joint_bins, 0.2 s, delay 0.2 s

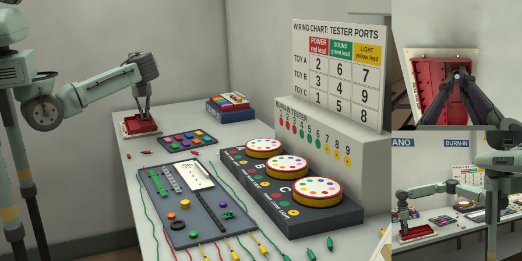R joints -16 102 -97 78 -77 86 2, 571 493 38, 0 0 -100, 100 1 0, 9. Torso joints 617. Base. Camera 420 -1267 522, 20 93 -31, 97 -24 -9

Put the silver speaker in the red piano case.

128 128 128 128 128 128 128 52 128 128 128 128
